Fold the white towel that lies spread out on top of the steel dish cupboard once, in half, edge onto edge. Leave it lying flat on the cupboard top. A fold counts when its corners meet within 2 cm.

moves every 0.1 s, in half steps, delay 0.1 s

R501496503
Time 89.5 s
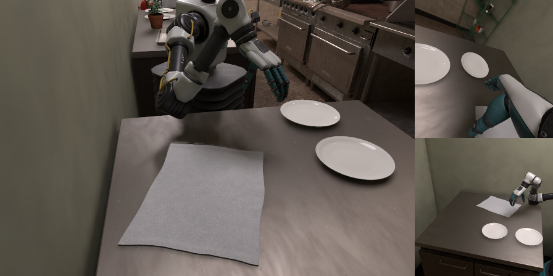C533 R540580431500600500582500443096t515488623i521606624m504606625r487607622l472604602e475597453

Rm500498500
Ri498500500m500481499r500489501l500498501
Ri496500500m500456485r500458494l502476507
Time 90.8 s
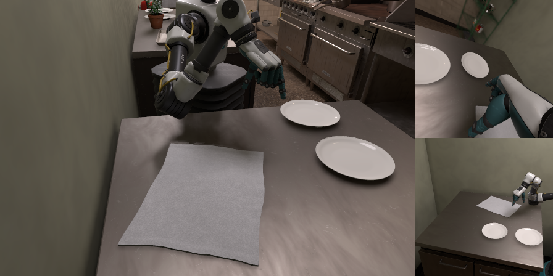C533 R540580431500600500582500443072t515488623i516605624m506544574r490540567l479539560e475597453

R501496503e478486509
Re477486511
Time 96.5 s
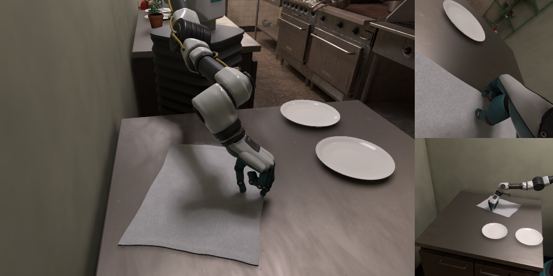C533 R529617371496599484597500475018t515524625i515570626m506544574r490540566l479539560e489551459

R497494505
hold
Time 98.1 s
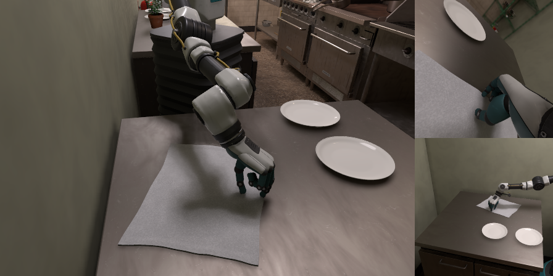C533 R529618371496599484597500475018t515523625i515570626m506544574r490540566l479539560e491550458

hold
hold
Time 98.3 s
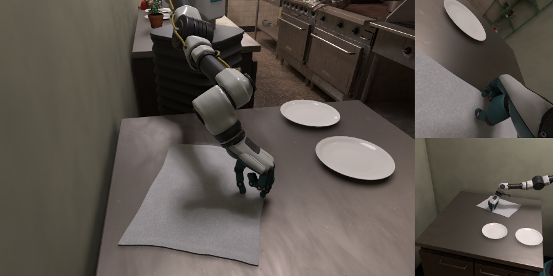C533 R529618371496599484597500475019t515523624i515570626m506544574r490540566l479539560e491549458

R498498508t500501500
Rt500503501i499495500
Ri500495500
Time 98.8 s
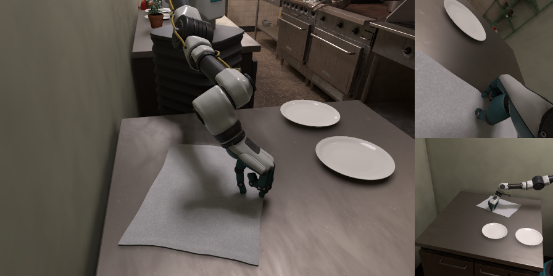C533 R529618371496599484597500475015t515525625i515566626m506543574r490540566l479539560e491549458

Ri501494500
Rt501505500i501494500
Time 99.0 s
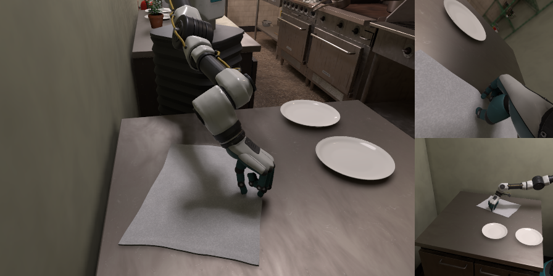C533 R529618371496599484597500475011t515527625i515563626m506544574r490540566l479539560e491549458

Rt500505500i500494500
Rt500505500i500494500
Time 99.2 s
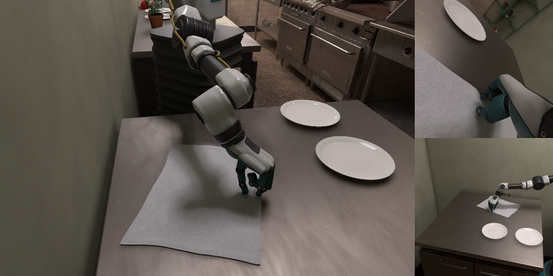C533 R529618371496599484597500475007t515529625i516559626m506544574r490540566l479539560e491549458

Rt500505500i500494500
Rt501506499i501493499
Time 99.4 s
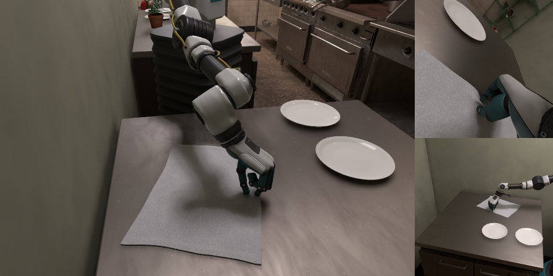C533 R529618371496599484597500475003t514532625i516556626m506544574r490540566l479539560e491549458

Rt501506500i501493499
Rt501506500i501493498
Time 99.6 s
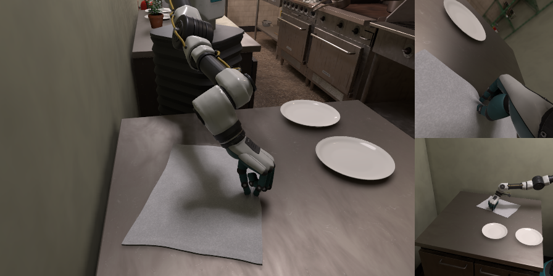C533 R529618371496599484597500475000t514534625i516553626m506544574r490540566l479539560e491549458

Rt501506500
Rt501506498
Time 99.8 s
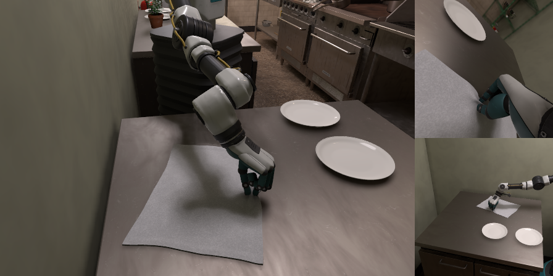C533 R529617371496599484597500475000t514535626i516552626m506544574r490540566l479539560e491549458

Rt502511496i502490496m500500498r500501498l500500498
Rt501513496i502488496m500500497r500500497l501500497
Rm500500497
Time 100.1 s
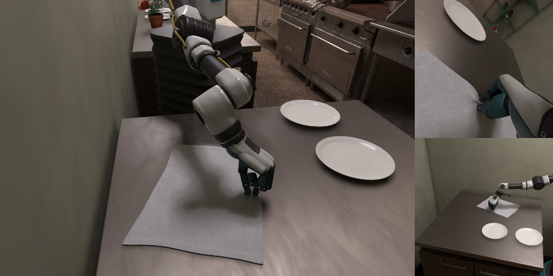C533 R529618371496599484597500475000t514535625i517552626m506544574r490540566l479539559e491549458

Rm500500497r500500497l501501497
Rm500500497r500500497
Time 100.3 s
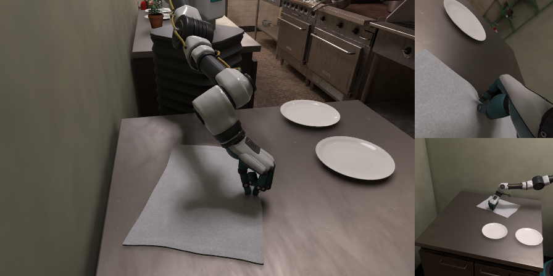C533 R529618371496599484597500475000t514535625i517551626m506544572r490540564l479539557e491549458

Rm500500497l500500498
Rm500500497r500500497l500500498
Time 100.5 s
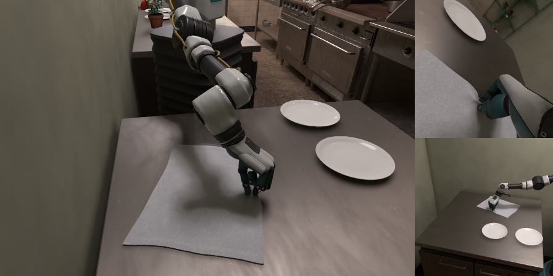C533 R529618371496599484597500475000t514535625i517551626m506544570r490540562l479540555e491549458

Rm500500497l500500498
R492488507m500500497r500501497l500501498
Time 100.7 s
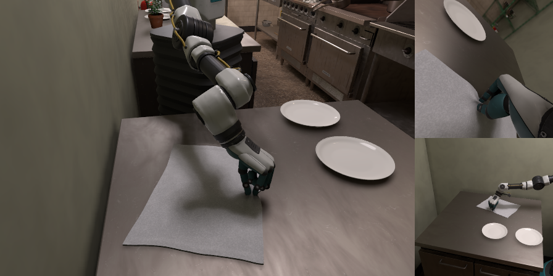C533 R529618371496599484597500475000t514535625i517551626m506544567r490540560l479540554e491549458

R485468508502500501500m500500497l500501498
R481450509503500504500m500500497r500501498
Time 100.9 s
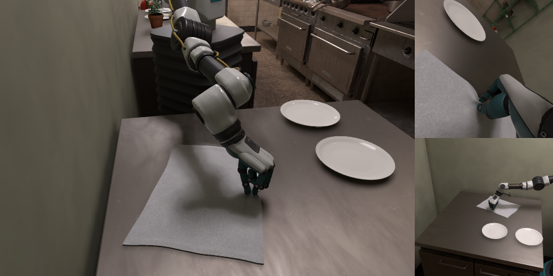C533 R528617371496599484597500475000t514535625i517551626m506544566r490541558l479540553e490550458

R471434511503500504500m500501498
R459424512505500504500r499501499l500501499
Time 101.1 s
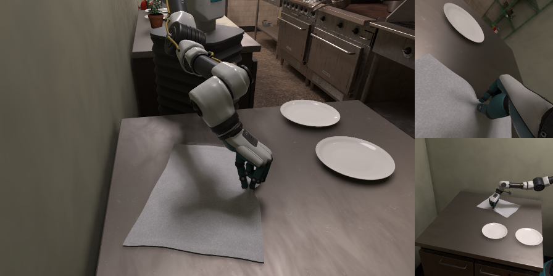C533 R526611372495599485597501475000t514535625i517551626m506544564r490541557l478541552e485554459

R448424513506500505500m500501499
R440430514507500508500r500501499
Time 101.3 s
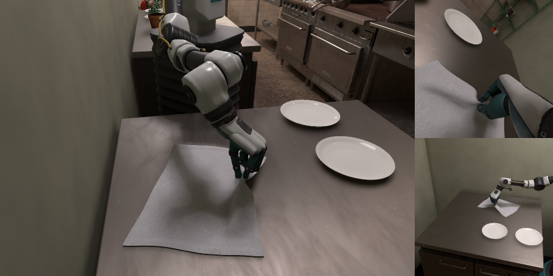C533 R521604372493599486597503475000t514535625i517551626m506545563r490542557l478542551e479555459

R430444513509500509500r500501499
R421458514509500509500
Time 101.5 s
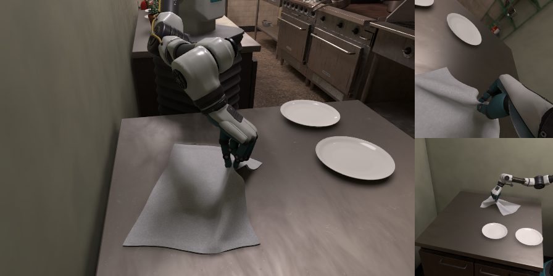C533 R515597374490599489597507475000t514535625i517551625m506545563r490542556l478542551e473555458

R415478515509500509500
R415496517510500511500r500501500
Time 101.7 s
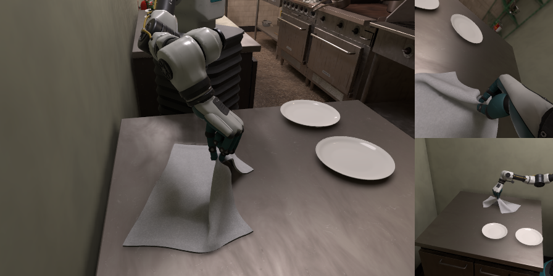C533 R506594375487599492596511475000t515535625i517551625m506545562r490542556l478542551e467553458

R417516516510500511500
R424536515508500511500
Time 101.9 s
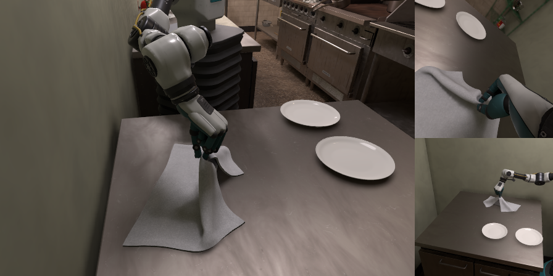C533 R498595376483598495596515476000t515535625i517551625m506545562r490543556l478542551e461551458

R434552513507500508500
R443564513506500507500
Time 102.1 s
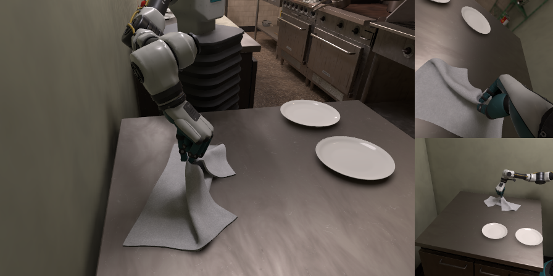C533 R490600377480598498595519476000t515535625i517551625m506545562r490543556l478542551e456551458

R459564512504500506500
R471562511502500505500
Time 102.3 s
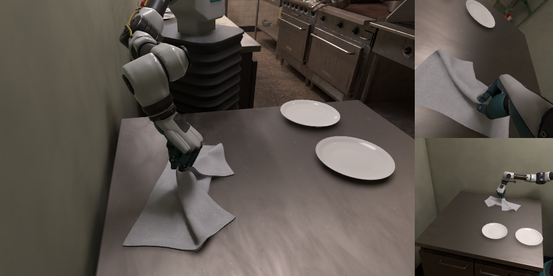C533 R484607378478597500595522477000t515535625i517551625m506545562r490543556l478542551e455551459

R485538508501500503500
R493514506
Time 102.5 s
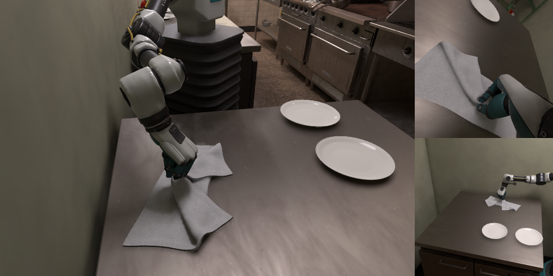C533 R482613379476597501594523477000t515535625i517551625m506545562r490543556l478542551e456553459

R498498504500500500500
hold
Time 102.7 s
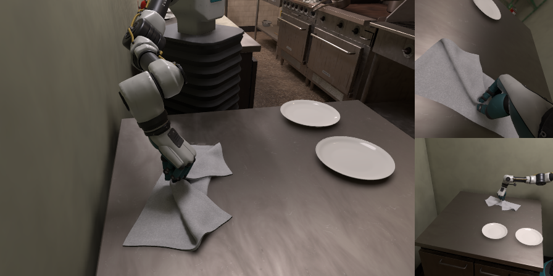C533 R481614378476597501594524477000t515535625i517551625m506545562r490543556l478542551e456553459

hold
hold
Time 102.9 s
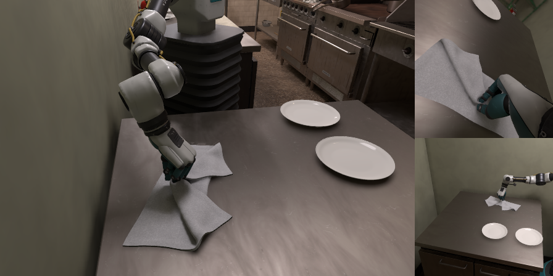C533 R481614378476597501595523477000t515535625i517551625m506545562r490543556l478542551e457553459

Rt501512496i501490496m500500501
R499494506t501505498i500499499m500499504r500498502l500499501
R499490506t501496499i499511501m500498508r500498504l501498505
R502484505t500493499i497520502m500500506r500498506
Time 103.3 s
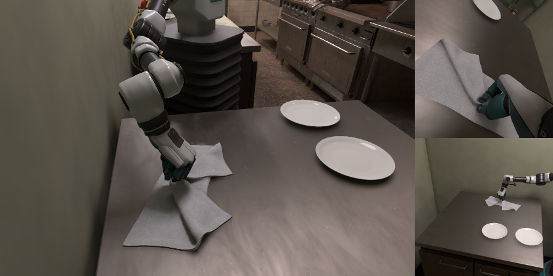C533 R481614379476597501594524477000t515533625i517550625m506544565r490542557l478541552e457553459

R510468498496506498500t500492499i498519499m500500506l500499504
R520452490493514497500t500494500i499512498m500500505
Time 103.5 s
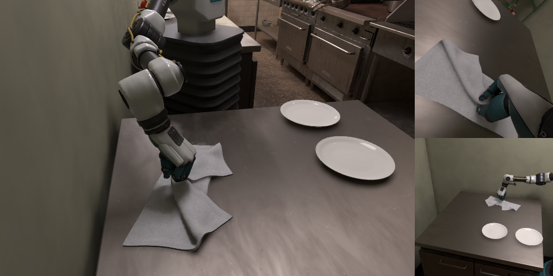C533 R482612378476597501594523477008t515530624i515562627m506544570r490541561l479540555e456553459

R534450480488522497500t500498500i500504498m500500502r500500502l500500502
R544460477486528496500i500500501m500500502r500500502
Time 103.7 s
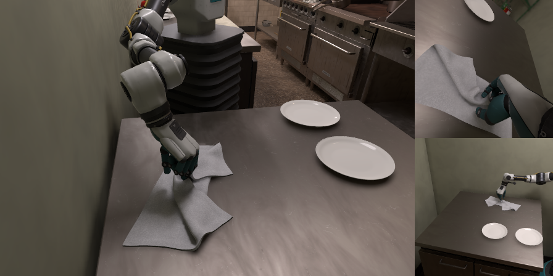C533 R484607376477597500593521470015t515526624i515568625m506543573r490541562l478540556e455552459

R553476472486530493500i500499500r500500502
R555488468486530493500i500499500r500500502l500500502
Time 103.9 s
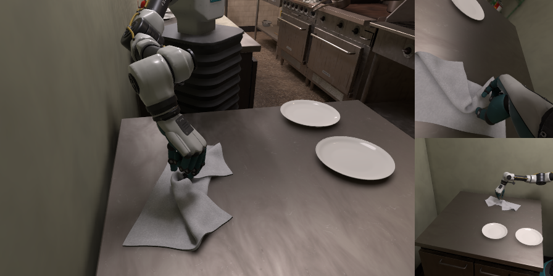C533 R489604373479598497590518460015t515526624i515568626m506544573r490541564l478540558e455553459

R557500467485530495500r500500502
R557508467483530494500
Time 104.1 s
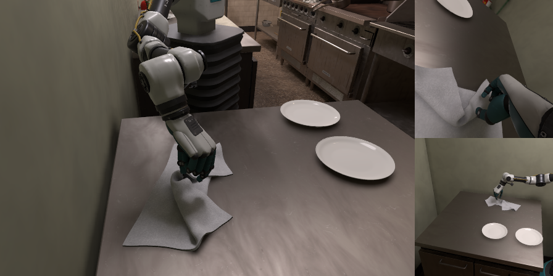C533 R495604370481598495585514450015t515526624i515568625m506544574r490541565l478540559e460554459

R556516466483530494500l501499501
R556522466483530494500
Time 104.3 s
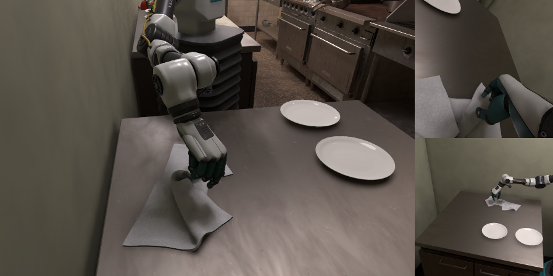C533 R500605366482598491580509440015t515526624i515568625m506544574r490541566l478540559e466556460

R552524469485528495500
R545524475486524496500
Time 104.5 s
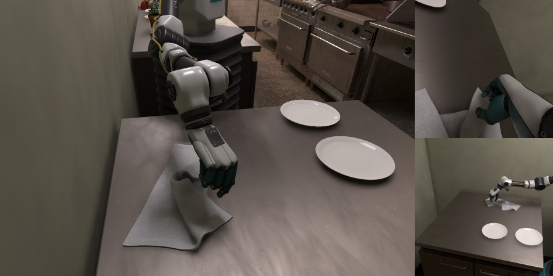C533 R506608362483598488573504432015t515526624i515568625m506544574r490541566l479539560e473558460

R526514486492514498500
hold
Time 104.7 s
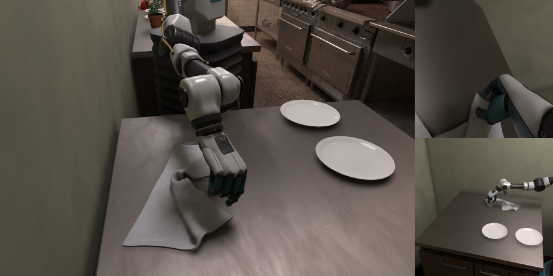C533 R511611359484598486567500426015t515526624i515568625m506544574r490541566l479539560e481557460

hold
hold
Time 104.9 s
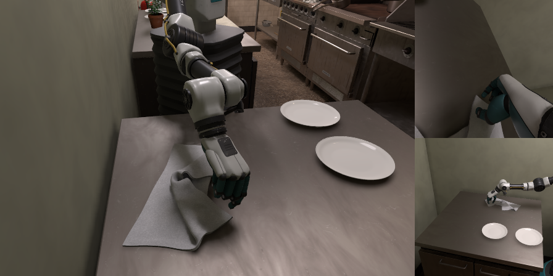C533 R511611358483598485567500426015t515526624i515568625m506544574r490541566l479539560e484556460

hold
R498514504
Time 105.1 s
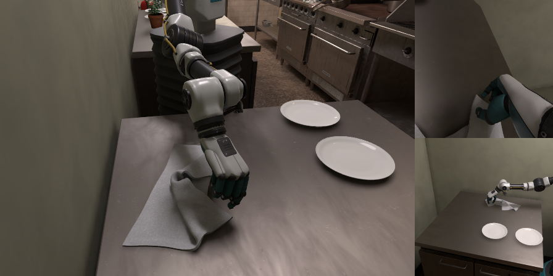C533 R511611358483597485567500426015t515526624i515568625m506544574r490541566l479539560e483556460

R498530504497500501500
R498532504
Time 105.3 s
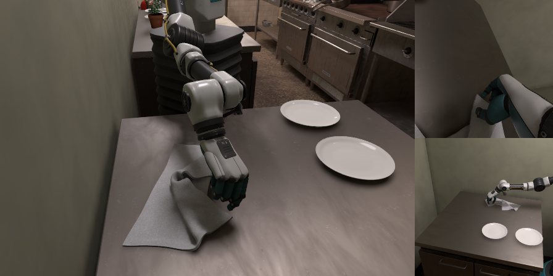C533 R511613358483597485567500426015t515526624i515568625m506544574r490541566l479539560e484555460

R498522504
hold
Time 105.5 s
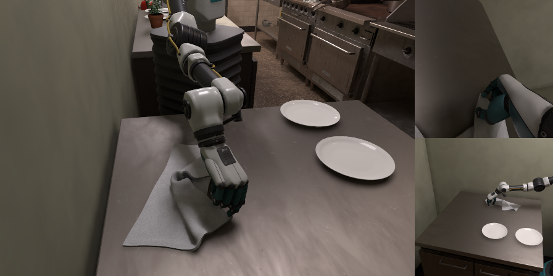C533 R510617358483597484567500426015t515526624i515568625m506544574r490541566l479539560e487554460

hold
R498498508
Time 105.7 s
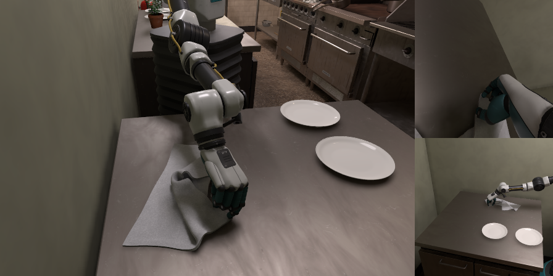C533 R511618357483597484567500426014t514526624i515568625m506544574r490541566l479539560e488553459

Rt501500500
hold
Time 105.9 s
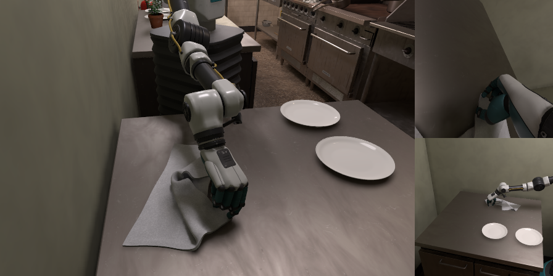C533 R511618357483597484567499426014t514527624i515568625m506544574r490541566l479539560e488553459

Rt501505500i500496500
hold
Ri500495500
